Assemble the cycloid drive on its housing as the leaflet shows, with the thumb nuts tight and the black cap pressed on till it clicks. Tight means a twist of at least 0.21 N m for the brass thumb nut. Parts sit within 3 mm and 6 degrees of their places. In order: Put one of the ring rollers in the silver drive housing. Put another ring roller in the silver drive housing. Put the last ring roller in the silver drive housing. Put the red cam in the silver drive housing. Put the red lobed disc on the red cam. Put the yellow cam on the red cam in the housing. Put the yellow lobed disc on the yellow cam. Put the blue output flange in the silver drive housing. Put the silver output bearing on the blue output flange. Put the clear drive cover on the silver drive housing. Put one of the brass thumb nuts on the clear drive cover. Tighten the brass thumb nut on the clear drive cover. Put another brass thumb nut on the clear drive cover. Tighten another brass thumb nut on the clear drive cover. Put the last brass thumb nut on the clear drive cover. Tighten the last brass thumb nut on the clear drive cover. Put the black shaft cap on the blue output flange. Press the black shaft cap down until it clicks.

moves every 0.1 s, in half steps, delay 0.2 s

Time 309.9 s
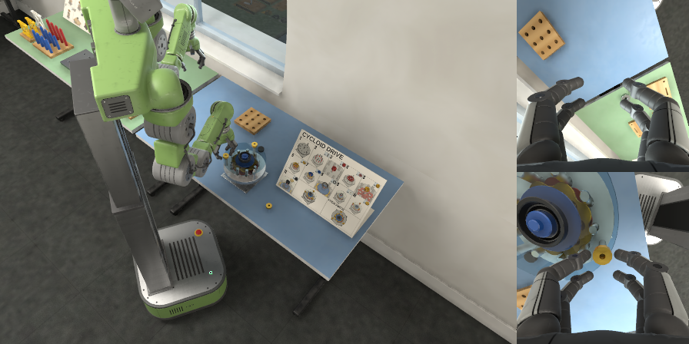C552 R466832543499600499424499434033t519476647i518524647m482524647r482477646e447762468 L428782633501600499404501471056t519536646i518464646m482464646r482536646e413743560

R494500483500386500500
R497500480500386500500
R502498479500386500500
R506498479500384500500
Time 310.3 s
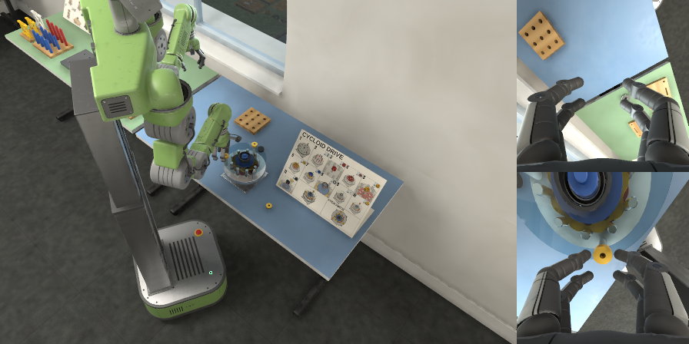C552 R465832538500600499499499400033t519476647i518524647m482524647r482477646e446761465 L428782633501600499404501471056t519536646i518464646m482464646r482536646e413743560

R510498480500384500500e500484489
R513498484500386500500
R513498488500386500500
R516498493500386500500
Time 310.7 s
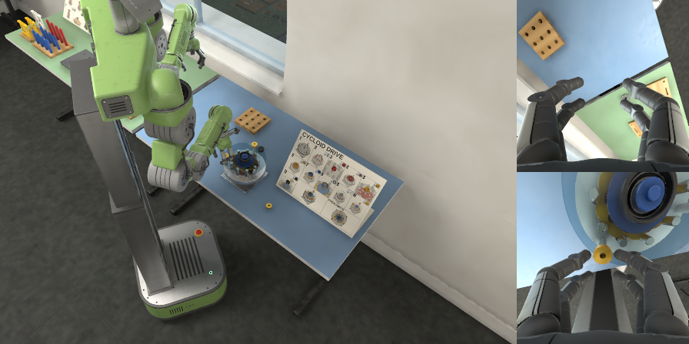C552 R468832534500600499574499433033t519476647i518524647m482524647r482477646e446758463 L428782633501600499404501471056t519536646i518464646m482464646r482536646e413743560

R516498498500394500500
R511500500500432500500
hold
R499498497
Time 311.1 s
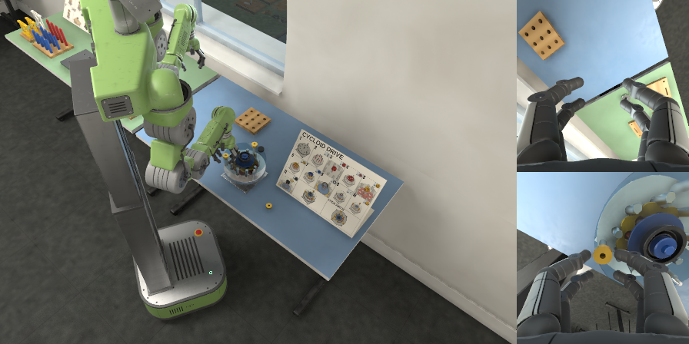C552 R472832533501600499600499504033t519476647i518524647m482524647r482477646e447757463 L428782633501600499404501471056t519536646i518464646m482464646r482536646e413743560

hold
Rt500504500i500497500m500497500r500502500
Rt500509500i500492500m500491500r500508500
R499500497500504500500t500511500i500488500m500489500r500511500
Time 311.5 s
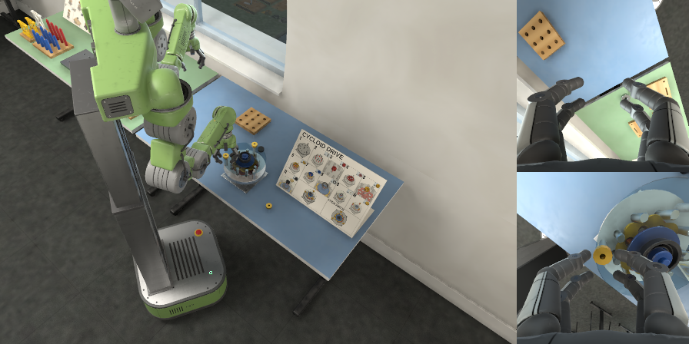C552 R472832533501600499600499508033t519476647i518524647m482524647r482477646e446757463 L428782633501600499404501471056t519536646i518464646m482464646r482536646e413743560

R499500497500508500500t500507498i500490497m500490497r500510497
R497500497500514500500t500515493i500478490m500480491r500520491
R495500496500530500500t500524487i500467482m500472483r500527484
R493498497501550498500i500467482m500478486
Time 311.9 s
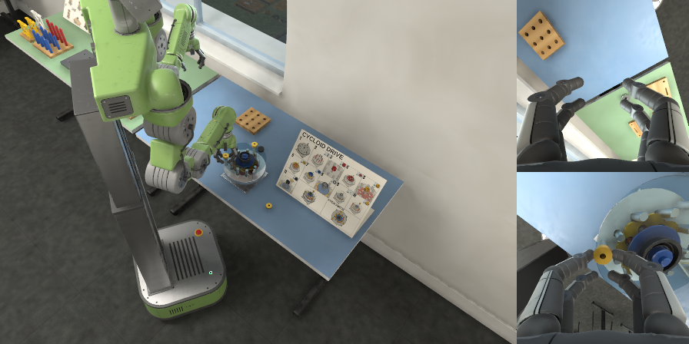C552 R472832533501600499600499504022t519482647i518519647m482512645r482488645e446757463 L428782633501600499404501471056t519536646i518464646m482464646r482536646e413743560

R487498499501576498500t500527486i500464480m500478487r500522487
R484498502500598500500
R484498507502608501500i500463480
R486498508502610501500
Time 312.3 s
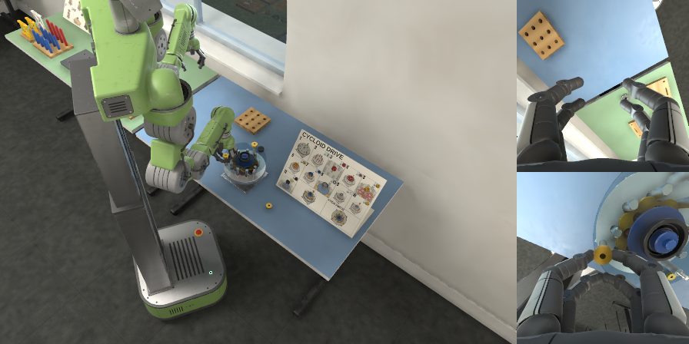C552 R470832533501600499592499462019t519483646i518518646m482505641r482495641e446758463 L428782633501600499404501471056t519536646i518464646m482464646r482536646e413743560

R489498511500610500500
R492498514500610500500
R494498515501612498500
R499498514500610500500
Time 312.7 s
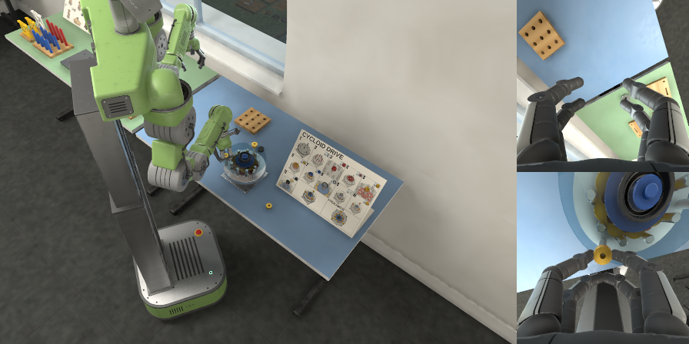C552 R466832536500600499537499407019t519483646i518518646m482505642r482495641e446761464 L428782633501600499404501471056t519536646i518464646m482464646r482536646e413743560

R503498514500610500500
R506498513500610500500
R508498512501610498500
R511498511501610498500e505498515
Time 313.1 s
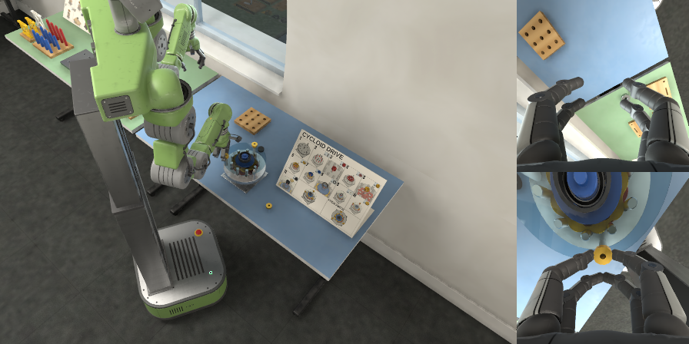C552 R465832541499600499449498414019t519483646i518518646m482505642r482495641e447762467 L428782633501600499404501471056t519536646i518464646m482464646r482536646e413743560

R512498509500610500500
R513498505500610500500
R514500501500610500500
R516500498500608500500
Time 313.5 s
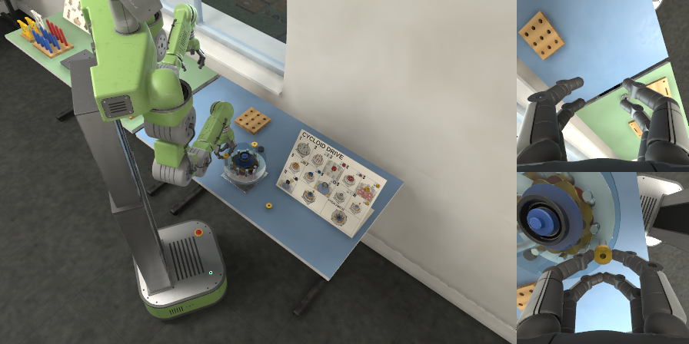C552 R468832545499600500403499477019t519483646i518518646m482505642r482495641e448763470 L428782633501600500404501471056t519536646i518464646m482464646r482536646e413743560

R513500494500600500500
R511500494501592498500
R509500493501584498500
R508500490500580500500
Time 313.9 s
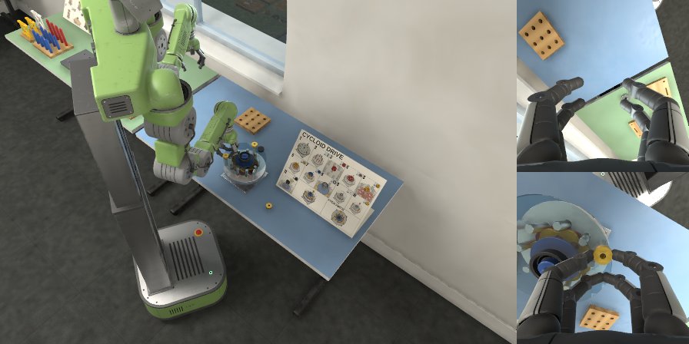C552 R472832545499600500409499542019t519483646i518518646m482505642r482495641e449764470 L428782633501600499404501471056t519536646i518464646m482464646r482536646e413743560

R506500490500576500500
R504500489500572500500
R502500488501568498500
R502500488501564498500
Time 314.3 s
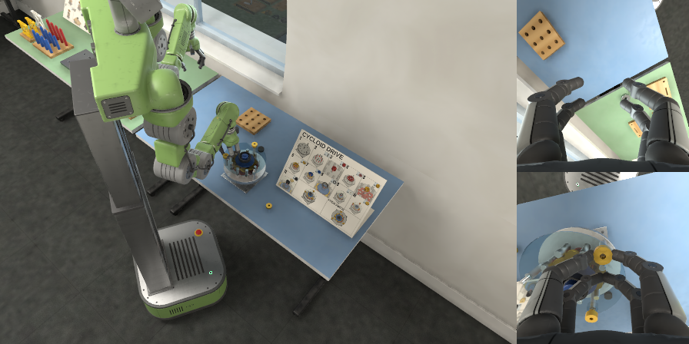C552 R475832543499600501446499584019t518483646i518518646m482505642r482495641e449766469 L428782633501600499404501471056t519536646i518464646m482464646r482536646e413743560

R502500490500560500500
R502500490500556500500
R499500491500550500500
R499500491500544500500
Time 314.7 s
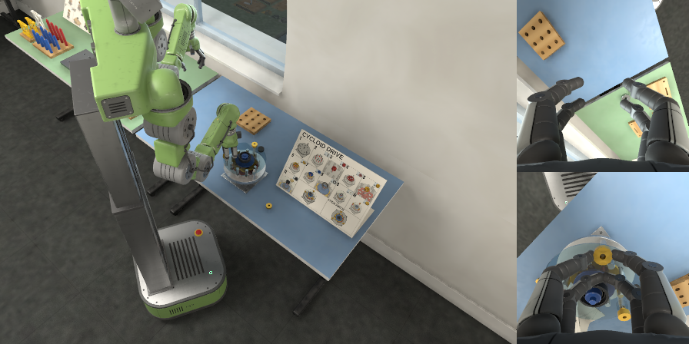C552 R477832541500600501489499599020t517483646i518518646m482505642r482495641e448767467 L428782633501600499404501471056t519536646i518464646m482464646r482536646e413743560

R498500493500528500500
hold
hold
R498500495501524498500
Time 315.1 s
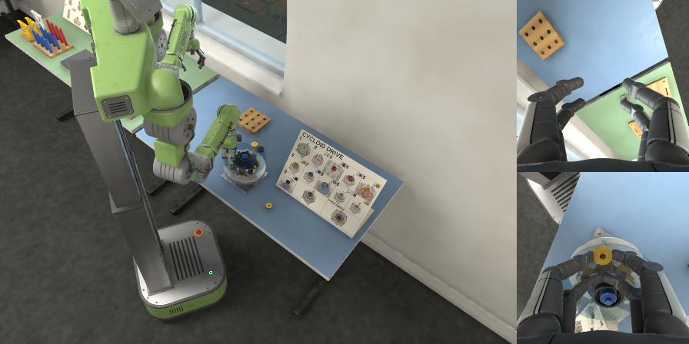C552 R477832540500600501512499599020t516483646i518519646m482505642r482495641e448767466 L428782633501600499404501471056t519536646i518464646m482464646r482536646e413743560

R497500492501544498500i499463480m500478487
R493500491502552501500i498463480
R490498492501548503500t502526487i498464480r500522487
R489498496499530502500i498464480
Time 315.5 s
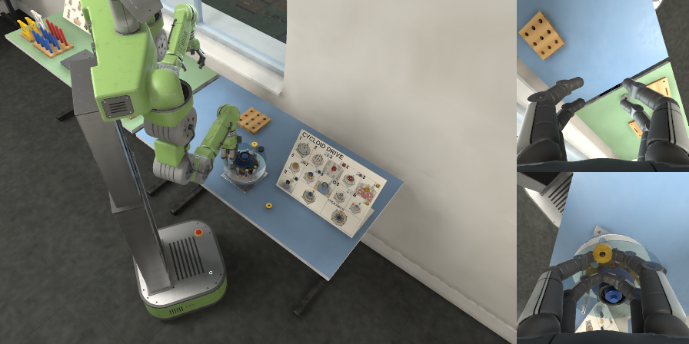C552 R478832538501600501536499593018t517484646i518517646m482505642r482495641e448768465 L429782633501600500404501471056t519536646i518464646m482464646r482536646e413743560

R487498499500512500500t502525488i498464480
R489498502i498464480
Ri497464480
R488498504499500502500t502519492i498472486m500483491r500517491
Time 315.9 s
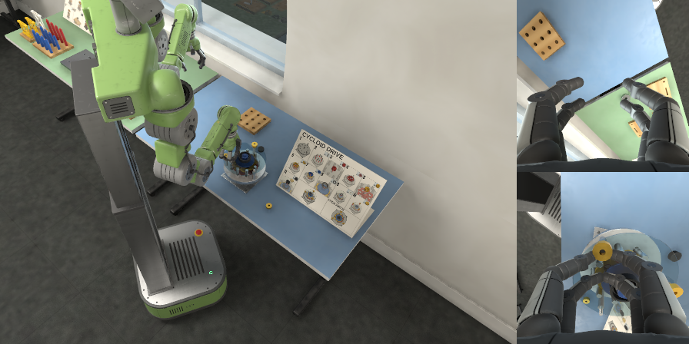C552 R478832537502600501548499588017t516484646i518517646m482505642r482495641e448768464 L428782633501600500404501471056t519536646i518464646m482464646r482536646e413743560

R484496507499488502500t501507498i499490497m500494498r500506498
R480496512501470503500t500499500i500501500m500501500r500499500
R483496517501442503500i500501500
R486494518502416501500t501499499i500501499m500501499r500499499
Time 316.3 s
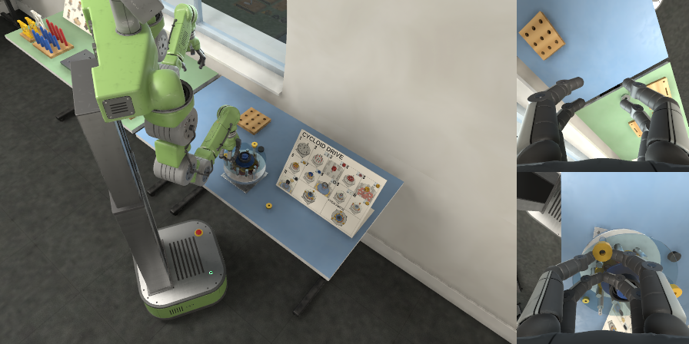C552 R478832537501600500542499591020t516483646i518518647m482506642r482494642e448768465 L429782633501600500404501471056t519536646i518464646m482464646r482536646e413743560

R493496517500402500500t501500499m500502500r500498500
R497498514500406500500t501497499i500504500m500508501r500492501
R502498507500442500500t501497499m500512503r500489503
Rt501497499m500512503r500488503
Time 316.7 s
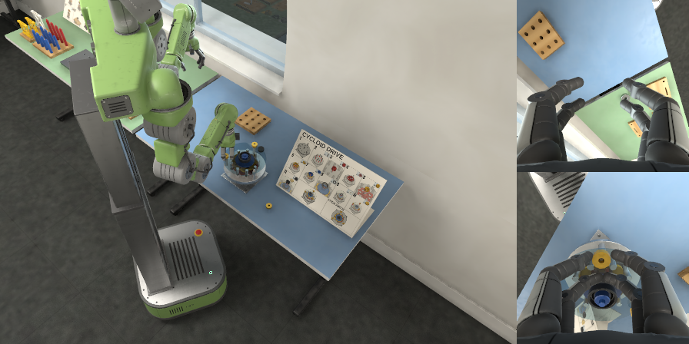C552 R474832542500600500482500598026t517478647i518520646m482508642r482491642e448767468 L427782633501600499404501471056t519536646i518464646m482464646r482536646e413743560

Rt501498500m500509503r500491503
R499500497502500501500t501500501m500506502
Rt500502501r500497501
hold
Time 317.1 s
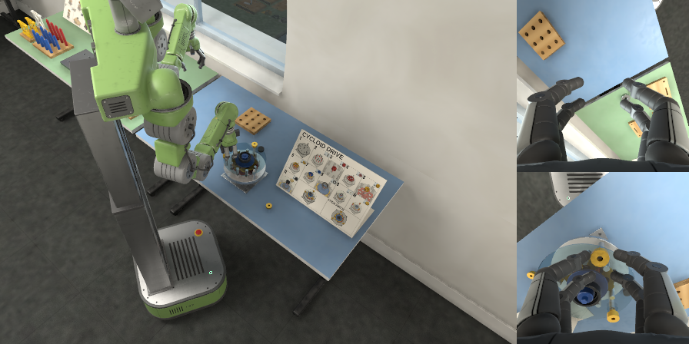C552 R475832543500600501466499594033t518474646i518523646m482521646r482479646e448767468 L428782633501600499404501471056t519536646i518464646m482464646r482536646e413743560

R499498497t500502500i500498500m500498500r500501501
R503498497t500507500i500492500m500492500r500507501
R506500496t500512500i500489500m500489500r500511500
R503500497500502500500t500506497i500493497m500493497r500507497
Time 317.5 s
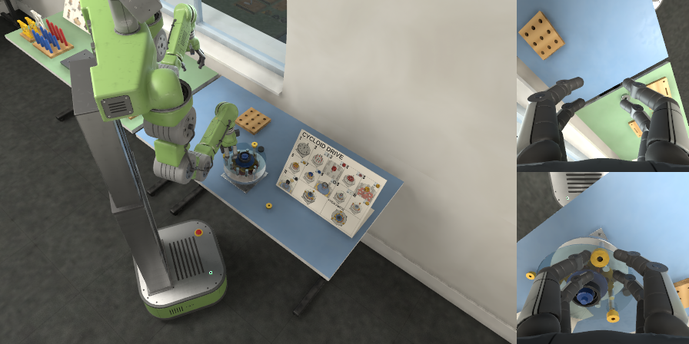C552 R474832543500600501466499594030t518476647i518522646m482522646r482478647e448767468 L428782633501600499404501471056t519536646i518464646m482464646r482536646e413743560

Rt500513494i500483492m500484492r500516492
Rt500521488i500470483m500475485r500525485
Rt500523489i500469483m500477486r500523486
Rt500526488i500466482m500479489r500521489
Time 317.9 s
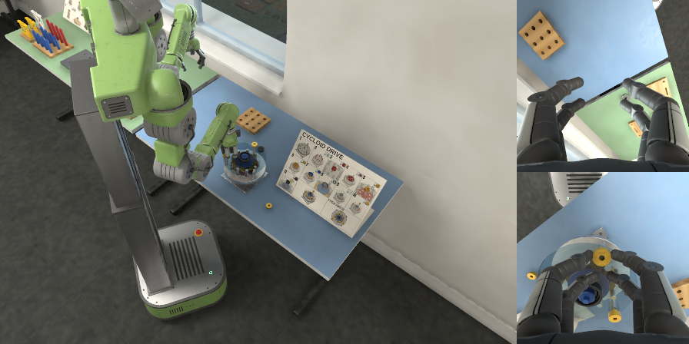C552 R475832542499600501467499594021t518481646i518518645m482507642r482493642e448767468 L428782633501600500404501471056t519536646i518464646m482464646r482536646e413743560

R500496500501504498500
R501496498501516498500
R501498496500528500500r500521488
R502498494500534500500
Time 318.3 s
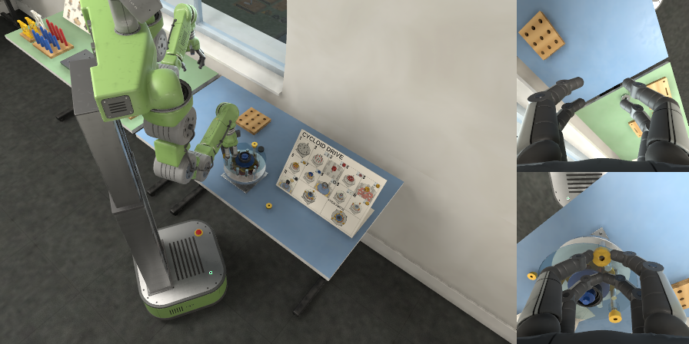C552 R475832542500600501471499596020t519481646i518517645m482505641r482495642e448767468 L428782633501600500404501471056t519536646i518464646m482464646r482536646e413743560

R502496494500536500500
R502496494502538501500
R500498494502536501500
R500498496500522500500
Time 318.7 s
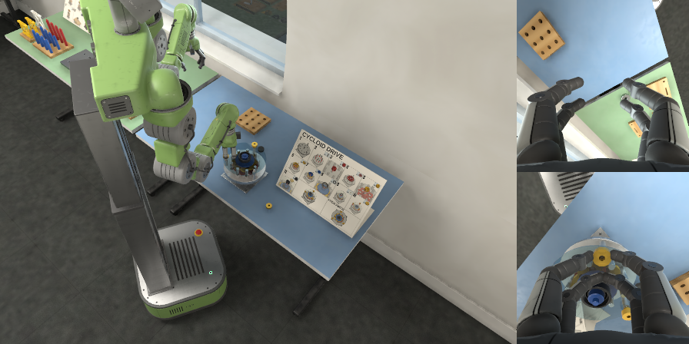C552 R476832541500600501492499600020t517481646i518516645m482505641r482495642e448767467 L428782633501600499404501471056t519536646i518464646m482464646r482536646e413743560

hold
R498498499500504500500
hold
hold
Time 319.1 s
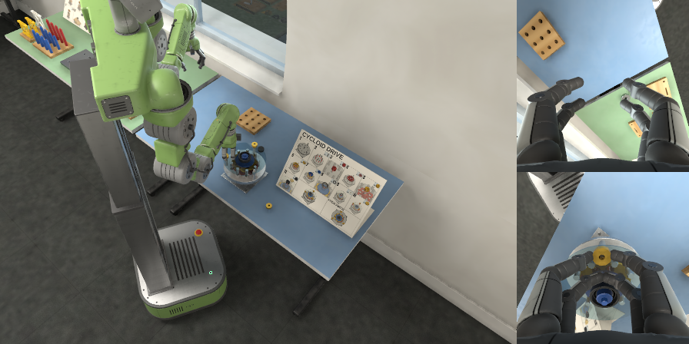C552 R476832540500600501505499600020t517481646i518517645m482505641r482495642e448767467 L428782633501600499404501471056t519536646i518464646m482464646r482536646e413743560

R498498495500524500500
R499498491500548500500e498496493
R498498489500558500500
R502498488501554498500
R505498491501534498500
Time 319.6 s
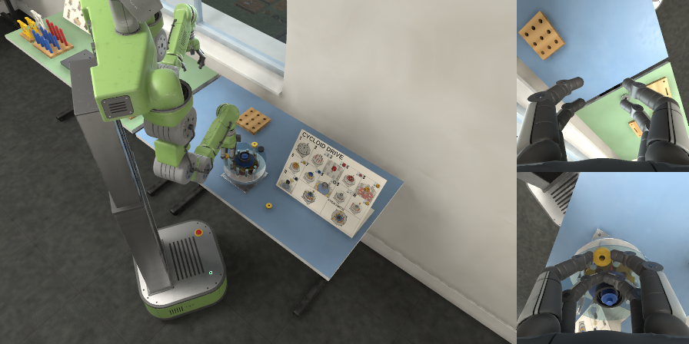C552 R475832539500600500530500595018t518483646i518516645m482505641r482495642e448767466 L428782633501600499404501471056t519536646i518464646m482464646r482536646e413743560

hold
hold
hold
R509500493t501518492i499474488m500484491r500516491
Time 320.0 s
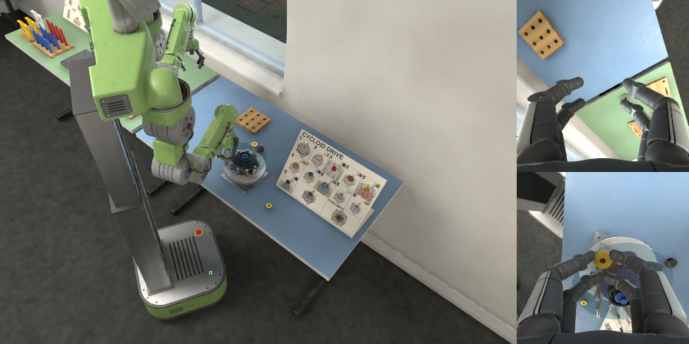C552 R475832538500600501543499590017t518483646i518516645m482505641r482495642e447768465 L428782633501600499404501471056t519536646i518464646m482464646r482536646e413743560

Rt500506498i500491497m500494498r500506498
Rt500499500i500501500m500501500r500499500
R509498493t500499500m500501500
R507490492t500499500i500501500m500501500r500499500
R504478495t500499500i500500499m500502500r500498500
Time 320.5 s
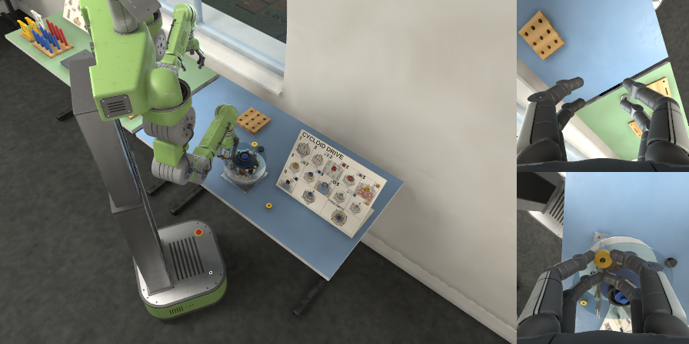C552 R476832538501600501543499590023t518481646i518519646m482506642r482493642e448768465 L428782633501600499404501471056t519536646i518464646m482464646r482536646e413743560

R501454498500498500500t500495500i500504500m500508501r500492501
R504436495500492500500t500494500i500505500m500513502r500488502
R522442476500472500500t500497500i500504501m500513503r500487503
R541460456500450500500t500499500m500510503r500490503
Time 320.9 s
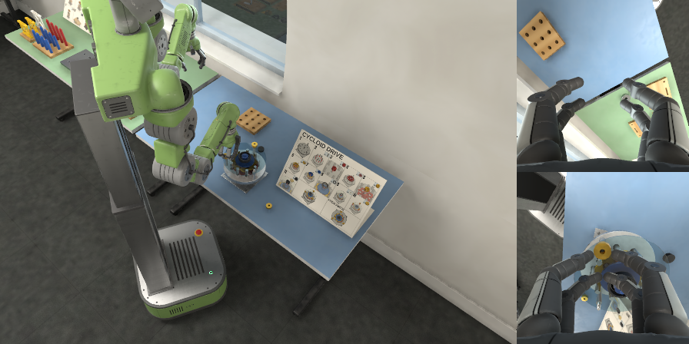C552 R477825538501600501543499590028t518477646i518522646m482511643r482488643e448766465 L429782633501600499404501471056t519536646i518464646m482464646r482536646e413743560

R551480445500434500500m500506502
R551494445498424499500m500504501r500497501
R548504448498420499500
R545504451498420499500
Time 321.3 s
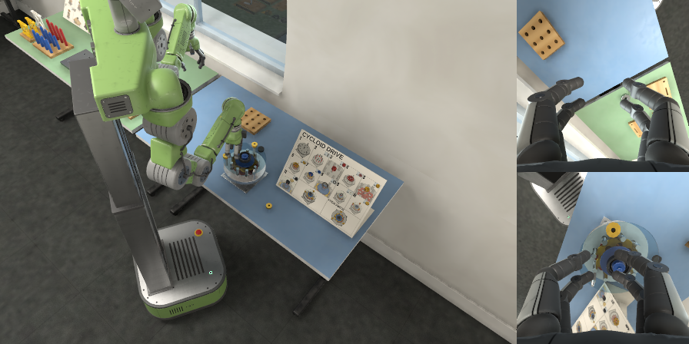C552 R485818530500600502506498600034t518475646i518525646m482523646r482477646e448764460 L428782633501600499404501471056t519536646i518464646m482464646r482536646e413743560

R542504452498422499500r500499500
R543504450499422497500
R541504449499420497500
R540504451500420500500
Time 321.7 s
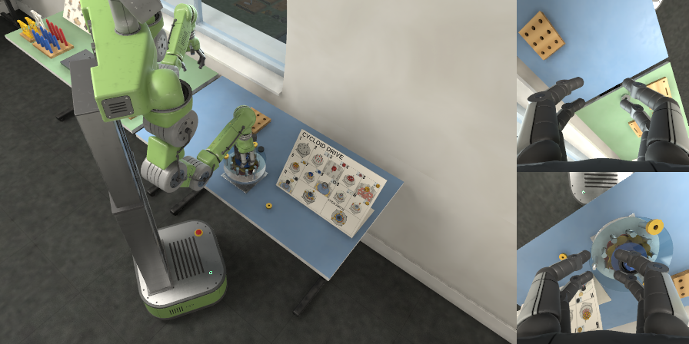C552 R495819519499600501444498583034t518475646i518525647m482525646r482475646e448763456 L428782633501600499404501471056t519536646i518464646m482464646r482536646e413743560

R543506450500420500500e502484490
R543506450501420498500
R543512450499420497500
R540518451499420497500
